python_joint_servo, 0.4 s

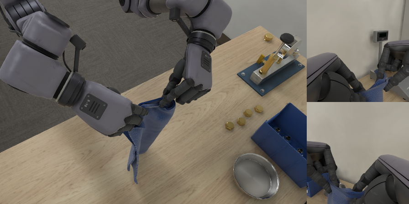R joints 40 -10 84 33 -77 3, 673 -32 339, 1 64 -77, 93 27 24, 0, tips 14 37 125, 21 53 126, 5 45 62, -12 43 56, -28 40 51. L joints 40 -10 85 32 -77 3, 671 34 340, 2 -64 -77, -93 26 -24, 0, tips 13 -40 126, 21 -53 126, 5 -45 63, -12 -43 56, -28 -40 51. Torso joints 658. Base. Camera 894 -172 757, -45 35 -82, 50 86 10
right.servo_j([0.701, -0.182, 1.464, 0.572, -1.346, 0.050])
right.gripper.move(0.000)
right.move_thumb(0.014, 0.037, 0.125)
right.move_index(0.021, 0.053, 0.126)
right.move_middle(0.005, 0.045, 0.062)
right.move_ring(-0.012, 0.043, 0.056)
right.move_little(-0.028, 0.040, 0.051)
left.servo_j([0.691, -0.182, 1.485, 0.566, -1.350, 0.058])
left.gripper.move(0.000)
left.move_thumb(0.013, -0.040, 0.126)
left.move_index(0.021, -0.053, 0.126)
left.move_middle(0.005, -0.045, 0.063)
left.move_ring(-0.012, -0.043, 0.056)
left.move_little(-0.028, -0.040, 0.051)
torso.move(0.658)
base.move(0.000, 0.000, 0.000)

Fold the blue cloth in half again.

right.servo_j([0.703, -0.181, 1.465, 0.573, -1.348, 0.051])
right.move_thumb(0.016, 0.051, 0.120)
right.move_index(0.020, 0.038, 0.121)
right.move_middle(0.005, 0.045, 0.063)
right.move_ring(-0.012, 0.042, 0.056)
right.move_little(-0.027, 0.039, 0.051)
left.servo_j([0.693, -0.182, 1.486, 0.565, -1.352, 0.060])
left.move_thumb(0.016, -0.057, 0.120)
left.move_index(0.019, -0.036, 0.120)
left.move_little(-0.027, -0.040, 0.051)
torso.move(0.664)
